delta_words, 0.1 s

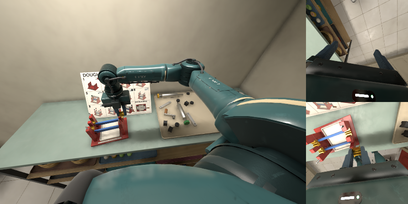R -155 387 331, 1 100 0, 98 -1 18, 22. L -486 310 -89, 0 100 0, -48 0 -88, 110. Base. Head -31 43. Camera 562, 0 69 73, 100 0 0

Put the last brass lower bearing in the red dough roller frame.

R left 24 down 19 away 1 ccw 4 close 22 L right 1 up 1 B500500500
